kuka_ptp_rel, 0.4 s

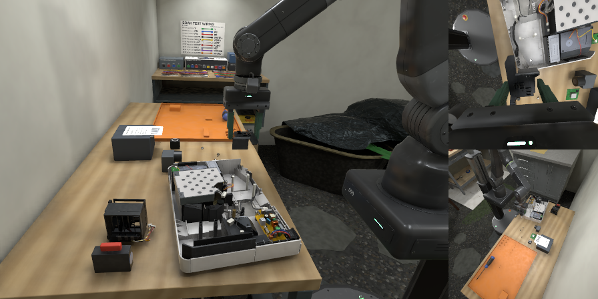R joints 11 31 98 0 51 -105, 466 -142 125, 0 0 -100, 100 7 0, 59. Torso joints 490. Camera 566 523 379, -7 -91 -41, -100 6 5

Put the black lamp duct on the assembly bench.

PTP_REL {A1 8.49, A2 2.59, A3 -3.87, A4 -0.03, A5 1.30, A6 -6.20}
GRIP(53.5)
